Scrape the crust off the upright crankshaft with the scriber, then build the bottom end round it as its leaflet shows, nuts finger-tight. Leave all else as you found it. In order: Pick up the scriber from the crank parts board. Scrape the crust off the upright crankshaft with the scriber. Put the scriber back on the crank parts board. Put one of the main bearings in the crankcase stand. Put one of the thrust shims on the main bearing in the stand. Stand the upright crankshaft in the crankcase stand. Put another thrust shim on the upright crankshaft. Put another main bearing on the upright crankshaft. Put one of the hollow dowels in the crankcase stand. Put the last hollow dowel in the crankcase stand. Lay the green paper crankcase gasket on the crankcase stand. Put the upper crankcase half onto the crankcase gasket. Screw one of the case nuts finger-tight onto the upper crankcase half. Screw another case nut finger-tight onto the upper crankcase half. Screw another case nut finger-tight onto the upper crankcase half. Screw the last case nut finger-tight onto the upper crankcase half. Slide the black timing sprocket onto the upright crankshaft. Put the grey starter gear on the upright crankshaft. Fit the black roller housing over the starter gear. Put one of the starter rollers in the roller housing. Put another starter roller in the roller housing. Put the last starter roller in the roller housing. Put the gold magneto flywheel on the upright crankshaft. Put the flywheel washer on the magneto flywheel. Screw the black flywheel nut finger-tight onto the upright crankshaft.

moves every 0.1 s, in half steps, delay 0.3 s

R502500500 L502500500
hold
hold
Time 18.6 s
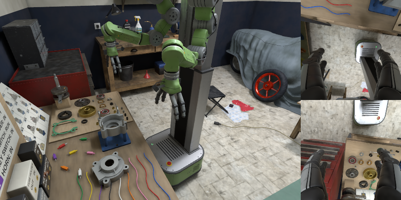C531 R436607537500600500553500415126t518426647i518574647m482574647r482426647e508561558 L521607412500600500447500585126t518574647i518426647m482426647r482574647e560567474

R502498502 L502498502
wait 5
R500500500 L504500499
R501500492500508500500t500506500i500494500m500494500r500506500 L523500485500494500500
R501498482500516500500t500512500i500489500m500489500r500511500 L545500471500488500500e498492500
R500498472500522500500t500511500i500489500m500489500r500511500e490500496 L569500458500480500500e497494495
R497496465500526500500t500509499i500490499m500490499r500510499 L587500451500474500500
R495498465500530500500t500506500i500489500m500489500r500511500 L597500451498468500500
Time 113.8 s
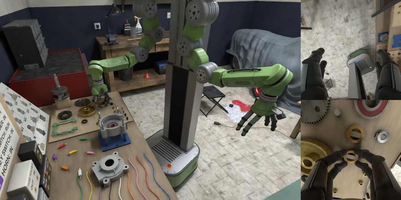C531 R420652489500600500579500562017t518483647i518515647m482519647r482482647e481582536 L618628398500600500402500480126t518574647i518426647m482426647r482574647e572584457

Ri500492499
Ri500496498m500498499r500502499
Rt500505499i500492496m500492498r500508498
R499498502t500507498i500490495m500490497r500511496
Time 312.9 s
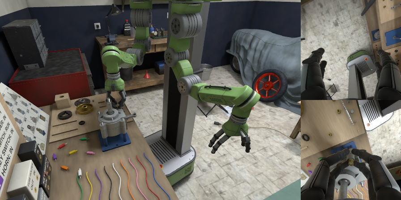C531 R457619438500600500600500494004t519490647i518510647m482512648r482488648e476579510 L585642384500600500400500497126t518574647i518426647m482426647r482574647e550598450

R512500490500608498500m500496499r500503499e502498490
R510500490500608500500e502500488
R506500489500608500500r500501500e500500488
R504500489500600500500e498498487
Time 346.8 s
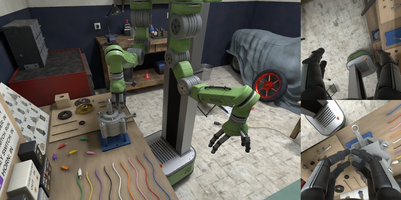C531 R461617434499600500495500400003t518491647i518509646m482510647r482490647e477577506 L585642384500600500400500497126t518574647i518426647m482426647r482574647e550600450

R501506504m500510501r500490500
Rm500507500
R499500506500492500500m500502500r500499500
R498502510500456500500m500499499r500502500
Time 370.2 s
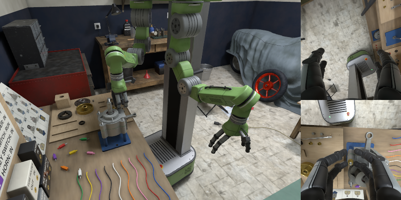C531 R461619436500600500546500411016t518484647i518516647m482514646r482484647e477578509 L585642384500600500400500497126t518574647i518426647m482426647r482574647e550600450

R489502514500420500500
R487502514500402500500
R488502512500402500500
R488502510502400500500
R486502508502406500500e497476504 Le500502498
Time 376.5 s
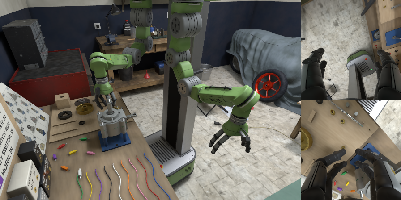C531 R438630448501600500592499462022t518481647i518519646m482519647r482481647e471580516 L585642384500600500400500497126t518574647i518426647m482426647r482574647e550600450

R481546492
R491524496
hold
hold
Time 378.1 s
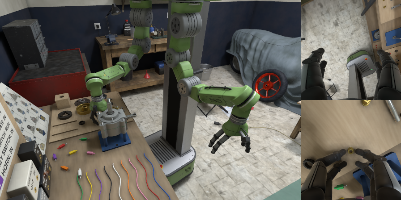C531 R430653445500600500598500481022t518481647i518519646m482519647r482481647e467587513 L585642384500600500400500497126t518574647i518426647m482426647r482574647e550600450

Rt500505500i500496500m500495500
Rt500505500i500495500m500495500r500505500
R499500504t500505500i500495500m500495500r500505500
Rt500505500i500495500m500495500r500505500
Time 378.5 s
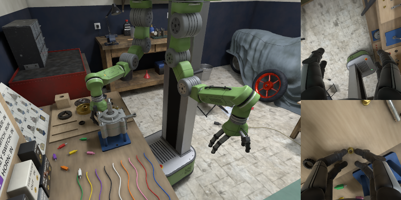C531 R430653445500600500598500481016t518485647i518516646m482516647r482484647e467587513 L585642384500600500400500497126t518574647i518426647m482426647r482574647e550600450

Rt500500499i500501500m500495500r500505500
Rt500499499i500500499m500495500r500505500
Rm500495500r500505500
Rt500504499i500495499m500498499r500502499
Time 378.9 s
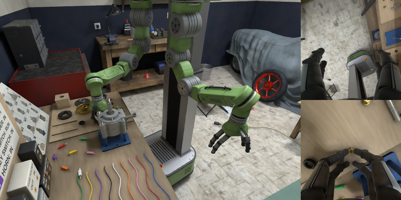C531 R430653445500600500598500482010t518488647i518514647m482511647r482490647e467587513 L585642384500600500400500497126t518574647i518426647m482426647r482574647e550600450

Rt500508497i500489496m500492495r500508495
R500492502t500512495i500483493m500486492r500514492
R500480502t500512495i500482493m500486493r500514493
R500466502i500483493
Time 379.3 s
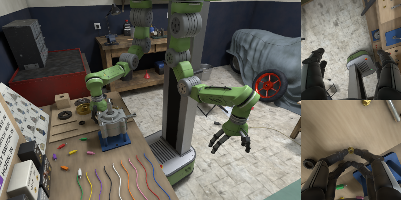C531 R430653445500600500598500482010t518488646i518514647m482507646r482493646e467587513 L585642384500600500400500497126t518574647i518426647m482426647r482574647e550600450

R502460502
R502472502
hold
R500498502500500500500
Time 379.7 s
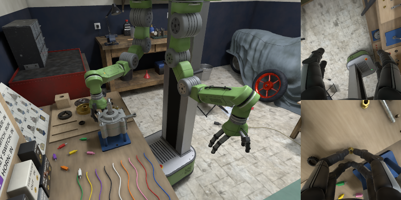C531 R430649445500600500598500481008t518489646i518513646m482506645r482495645e467586513 L585642384500600500400500497126t518574647i518426647m482426647r482574647e550600450

hold
hold
hold
R486480501500494500500
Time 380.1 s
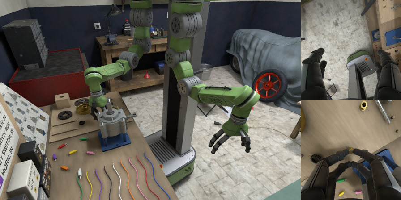C531 R430646445500600500598500481008t518489646i518513646m482506645r482495645e467585513 L585642384500600500400500497126t518574647i518426647m482426647r482574647e550600450

R468456498500484500500
R460428483500470500500e486482487 Le500492502
R469414468500458500500
R483406450500450500500
R499406439500442500500
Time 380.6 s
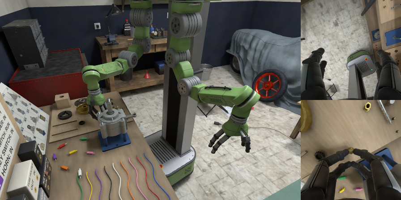C531 R427642445500600500599500486008t518489646i518513646m482506645r482495645e465583512 L585642384500600500400500497126t518574647i518426647m482426647r482574647e550600450

R515410430500438500500
R528416424500436500500
R539426420500436500500
R547440419498436500500
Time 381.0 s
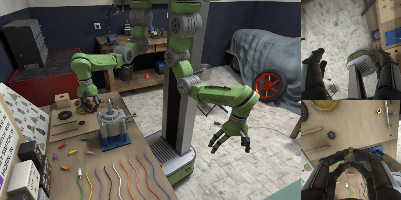C531 R422624435500600500598500521008t518489646i518513646m482506645r482495645e460572502 L585642384500600500400500497126t518574647i518426647m482426647r482574647e550599450

R558458417498438500500
R570478419498440500500
R574506430498448502500
R569530446498458502500
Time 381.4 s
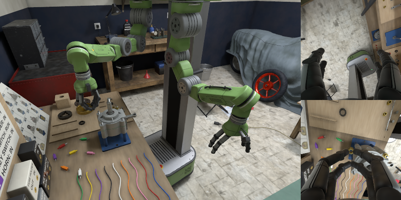C531 R430609418500600501578499563008t518489646i518513646m482506645r482495645e460556488 L585642384500600500400500497126t518574647i518426647m482426647r482574647e550599450

R551542467498472500500
R531538485496484499500
R515526497496492499500
hold
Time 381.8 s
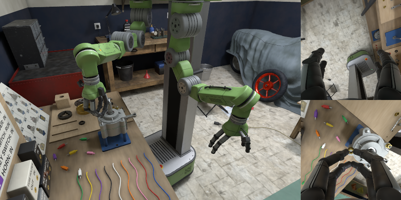C531 R444609403500600501549499587008t518489646i518513646m482506645r482495645e466549477 L585642384500600500400500497126t518574647i518426647m482426647r482574647e550599450

hold
hold
R501500504
R501504504
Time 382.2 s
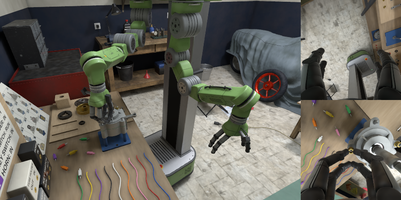C531 R448614400500600500541500591008t518489646i518513646m482506645r482495645e468551475 L585642384500600500400500497126t518574647i518426647m482426647r482574647e550599450

R501510504
R501516504
R501518504
R501516504
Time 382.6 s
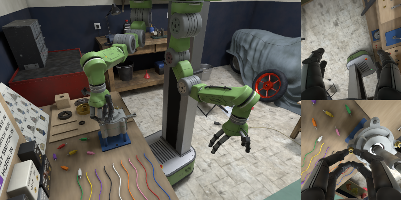C531 R448615400500600500541500591008t518489646i518513646m482506645r482495645e468552476 L585642384500600500400500497126t518574647i518426647m482426647r482574647e550599450

R500508502
Rt500508497
Rm500487494
Rr500512494
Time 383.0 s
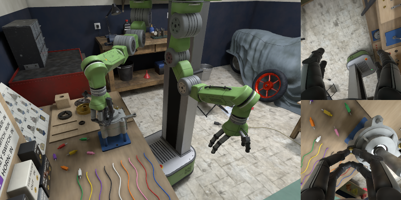C531 R449618400500600500541500591002t518492645i518510645m482504645r482496645e468553476 L585642384500600500400500497126t518574647i518426647m482426647r482574647e550599450

Ri500487495m500489495r500511495
R499504504500504500500t500505498i500489496m500492496r500509496
R500504502500514500500t500503499i500492498m500494498r500506498
R496502497500548500500t500502499i500494498m500497498r500502498
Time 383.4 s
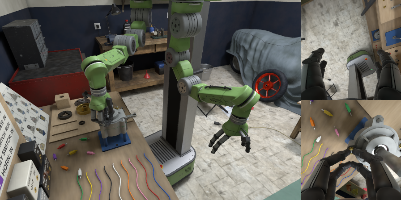C531 R448619400500600500542500591002t518493645i518510645m482504645r482496645e468553475 L585642384500600500400500497126t518574647i518426647m482426647r482574647e550599450

R493502493500584500500i500495499m500497499r500503499
R489500492498604500500t500501500i500498499m500498499r500502499
R487500494498608500500
R484500497498608500500
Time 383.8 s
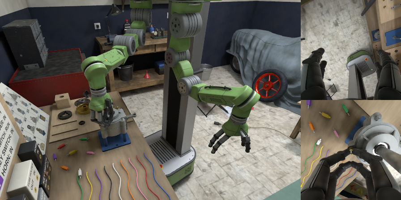C531 R448619400500600500555500584002t518492646i518510646m482505646r482495645e467553475 L585642384500600500400500497126t518574647i518426647m482426647r482574647e550599450

R484500499500608500500i500498500m500497499r500503499
R485500503500608500500m500497499
R487500506498608500500i500498500r500503499
R486500510498610500500m500498499r500502499
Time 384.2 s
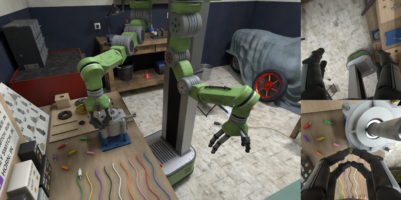C531 R445619398500600500597500523005t518490646i518511646m482506646r482494646e466553473 L585642384500600500400500497126t518574647i518426647m482426647r482574647e550599450

R488500512500610500500
R491500515500610500500t500504498i500498499
R493500517500608500500
R497500518500608500500i500497499m500497499r500503499
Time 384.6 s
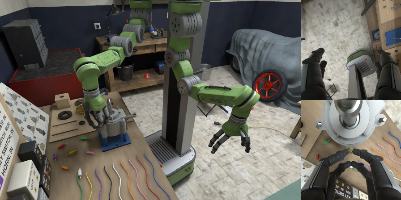C531 R442619398500600500586500449008t518488647i518512646m482507646r482493646e464554473 L585642384500600500400500497126t518574647i518426647m482426647r482574647e550599450

R499500518500608500500t501508498i500493498m500494498r500506498
R503500519500608500500t501510496i500490496m500491496r500509496
R505498517498602500500t500508497i500490496
R504498511500566500500t500505498i500495498m500495498r500505498
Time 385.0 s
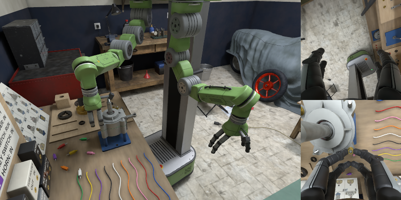C531 R440619401500600500525500403010t518487647i518513647m482507646r482493646e463559475 L585642384500600500400500497126t518574647i518426647m482426647r482574647e550599450

R503498505500526500500t500504499i500498500m500497499r500503499
Rt500503499i500500501m500499500r500501500
Rt500503499i500501501r500501500
Rt500502499m500500499r500500499
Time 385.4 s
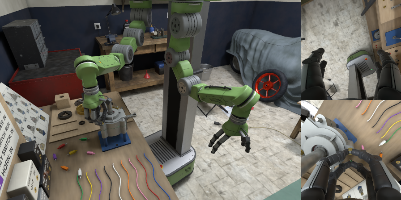C531 R440619404500600500460500408002t518490646i518508645m482505645r482495645e463565478 L585642384500600500400500497126t518574647i518426647m482426647r482574647e550599450

Rt500501500m500501500r500499500
Rt500499500i500501500m500503500r500497500
Rt500498500i500502500m500505501r500495501
Rt500497499i500504500m500506500r500494500
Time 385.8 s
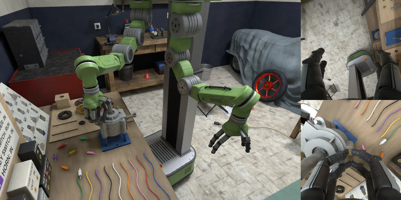C531 R440619404500600500458500409004t518489647i518509646m482506646r482494646e464565478 L585642384500600500400500497126t518574647i518426647m482426647r482574647e550599450

Rt500496499i500505500m500507500r500493500
Rt500497500i500503500
hold
R499498504500494500500i500501501
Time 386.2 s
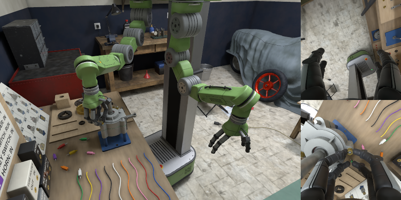C531 R440619404500600500459500409010t518486647i518512646m482510646r482490646e464565478 L585642384500600500400500497126t518574647i518426647m482426647r482574647e550599450

R498498500500458500500
R497498493500418502500m500501500
R498500487498396502500
R505500485500390500500
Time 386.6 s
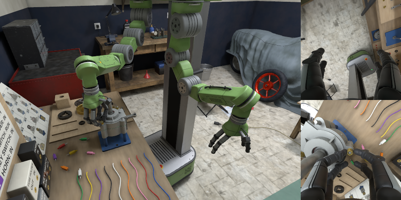C531 R440619404500600500460500408014t518485646i518515646m482515646r482485646e463564477 L585642384500600500400500497126t518574647i518426647m482426647r482574647e550599450

R506502487500390500500
R508502487500390500500r500499500
R510496488498390500500
R514494492498390500500
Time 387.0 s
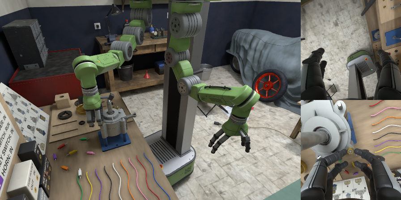C531 R440619401500600500525500403016t518484646i518516647m482516646r482485646e463559475 L585642384500600500400500497126t518574647i518426647m482426647r482574647e550599450

R517496497498390500500
R518496499498392500500
R518496503498392500500
R517496505498392500500
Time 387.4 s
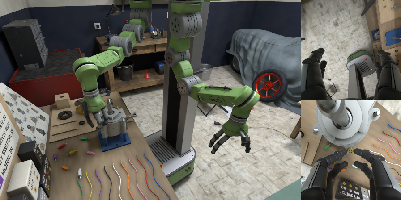C531 R442619398500600501587500451017t518483647i518516647m482516646r482484646e464553473 L585642384500600500400500497126t518574647i518426647m482426647r482574647e550599450

R517498509500392502500
R516498513500392502500
R513498517500392500500
R509498516500398500500
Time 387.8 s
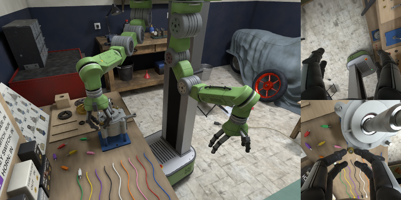C531 R445619398500600500597500526017t518483647i518516647m482516646r482484646e466553473 L585642384500600500400500497126t518574647i518426647m482426647r482574647e550599450

R506500513500434500500
R500502510500474500500
hold
R497502504
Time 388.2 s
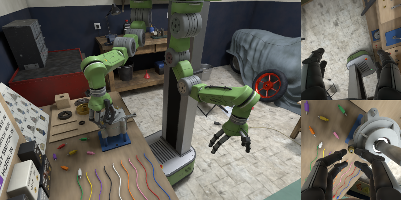C531 R448618400500600500552500586017t518483647i518516647m482516646r482484646e468555475 L585642384500600500400500497126t518574647i518426647m482426647r482574647e550599450

Rt500503500i500497500m500498501r500502501
Rt500505500i500495500m500496501r500504501
Rt500505500i500494500m500495500r500505500
Rt500501499i500498499m500498499r500502499
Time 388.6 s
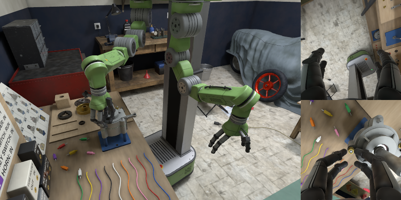C531 R448618400500600500542500591017t518483647i518516647m482516646r482484646e468555476 L585642384500600500400500497126t518574647i518426647m482426647r482574647e550599450

Rt500507497i500490496m500490496r500510496
Rt500513495i500482492m500482492r500518492
Rt500518492i500474486m500475487r500524487
R499496504500502500500i500474486m500480489r500520489e498490498 Le500502498
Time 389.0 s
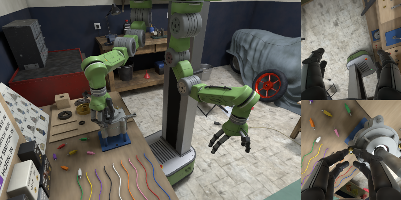C531 R448619401500600500542500591008t518488647i518512647m482512647r482488647e468555476 L585642384500600500400500497126t518574647i518426647m482426647r482574647e550599450

R499496504500512500500t500514493i500476488m500483491r500517491e499492496
R496496499500548500500t500512494i500479490m500486493r500515493
R493496495498584500500t500511495i500481491m500487494r500513494
R489498494498604500500i500482492m500489495r500512495
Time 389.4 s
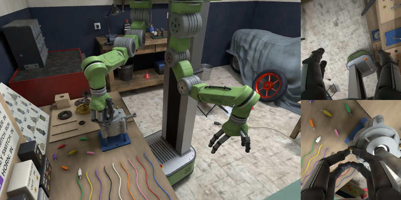C531 R448619401500600500542500591003t518491646i518510646m482505644r482495644e468555476 L585642384500600500400500497126t518574647i518426647m482426647r482574647e550599450

R487498496500608500500t501511495i500482492r500511495
R486498497500608500500t501511495i500483492m500490495r500510495
R484498499500608500500t501510496i500484493m500491496r500509496
R483498503500608500500t500510496i500484493m500492496r500508496
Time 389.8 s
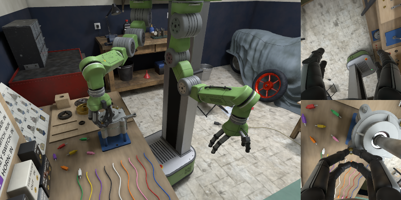C531 R447619399500600500581500559006t518490646i518511647m482505644r482494644e467555474 L585642384500600500400500497126t518574647i518426647m482426647r482574647e550599450

R484498507500608500500i500484493
R486498510500608502500t500510496m500492497r500508497
R486498512500608502500i500485494m500493497r500507497
R489498516500608500500t500510496
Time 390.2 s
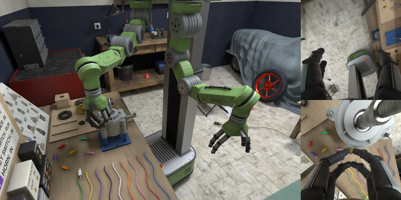C531 R444619398500600500599500485008t519489647i518512647m482506644r482494644e465554473 L585642384500600500400500497126t518574647i518426647m482426647r482574647e550599450

R491498517500608500500t500509496i500486494
R494498519500608500500m500494497r500506497
R496498520500608500500i500487494
R500498520500608500500
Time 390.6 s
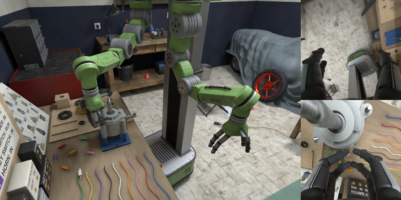C531 R441619400500600500560500420008t519489647i518512647m482506645r482494645e463557474 L585642384500600500400500497126t518574647i518426647m482426647r482574647e550599450

R503498519500600500500i500486494m500493497
R502498513500564500500t500511496m500492497r500507497
R501498506500526500500t500511495i500485493m500492496r500508496
hold
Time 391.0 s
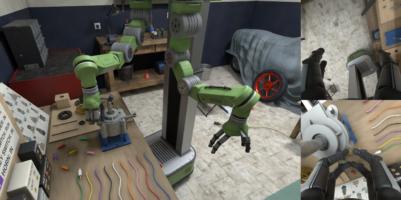C531 R440619403500600500486500401008t519488647i518512647m482506645r482494644e463563477 L585642384500600500400500497126t518574647i518426647m482426647r482574647e550599450

Ri501486494
Rt500508497i500489496m500494498r500506498
Rt500503499i500496499m500498499r500502499
Rt500499500i500501500m500501500r500499500
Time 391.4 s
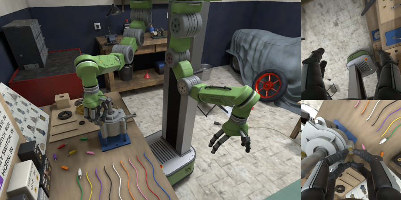C531 R440619405500600500458500409008t519488647i518512647m482506644r482494644e464565478 L585642384500600500400500497126t518574647i518426647m482426647r482574647e550599450

Rt500499500i500501500m500501500r500499500
Rt500498500i500503500m500502500r500497500
Rt500497500i500504500m500505500r500496500
Rm500506501r500495501
Rt500498500r500495501
R501500504500492500500m500504501r500496501
R498500498500456500500r500497501
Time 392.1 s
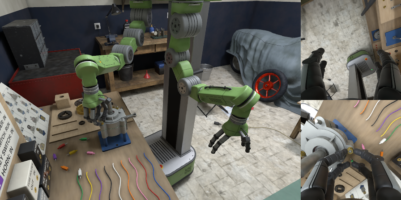C531 R440619404500600500458500409014t519485647i518515647m482509645r482490645e463565478 L585642384500600500400500497126t518574647i518426647m482426647r482574647e550599450

R498500489500416500500m500502501
R499500486500396500500
R503500486498392500500m500501501r500499501
R506500489498392500500m500501500
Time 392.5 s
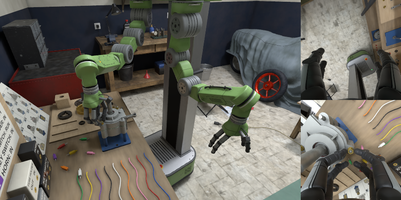C531 R440618404500600500478500403017t519484647i518516647m482514646r482486646e463564477 L585642384500600500400500497126t518574647i518426647m482426647r482574647e550599450

R510498490498390500500r500499500
R512498490498390502500
R514496492498390502500
R515498497500392500500
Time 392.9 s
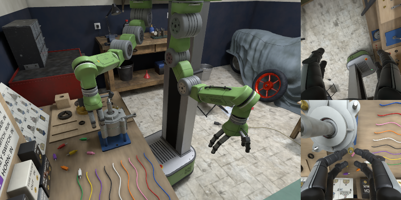C531 R440619400500600500553500415017t519484647i518516647m482515647r482484647e463558475 L585642384500600500400500497126t518574647i518426647m482426647r482574647e550599450

R516496499500392500500
R518496501498392500500
R517498507500392500500
R517498509500392500500
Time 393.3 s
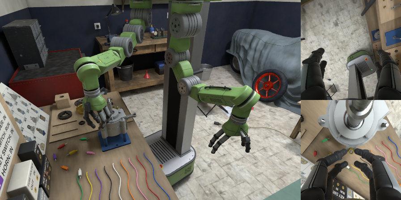C531 R443619398500600500597500477017t519484647i518516647m482516646r482484646e464554473 L585642384500600500400500497126t518574647i518426647m482426647r482574647e550599450

R516498511500390500500
R516500515500390500500
R511500518500398500500
R503500515500436500500
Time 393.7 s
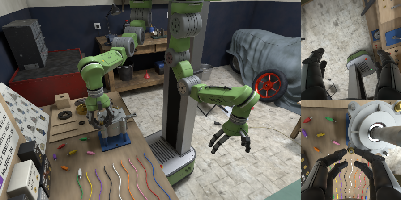C531 R447619399500600500585500553017t519484647i518517647m482516646r482484646e466554473 L585642384500600500400500497126t518574647i518426647m482426647r482574647e550599450

R498502510500474500500
hold
hold
hold
